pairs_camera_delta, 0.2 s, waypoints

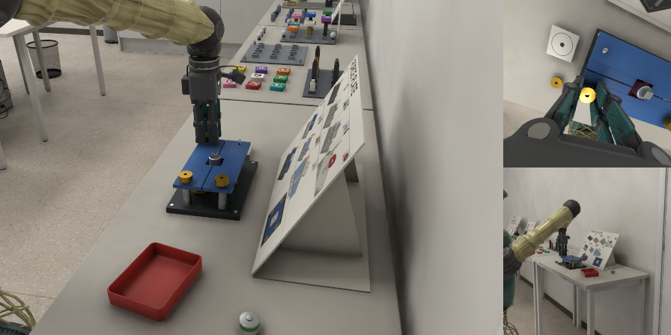R -97 -80 1038, 1 87 50, -10 50 -86, 23. Base. Camera 1358, 1 -87 -50

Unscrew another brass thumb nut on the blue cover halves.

position x=-2 y=-1 z=+1 rotation rx=-0.1 ry=-45.0 rz=-25.7 grip=-6 | base forward=+0 left=+0 turn_left=+0.1
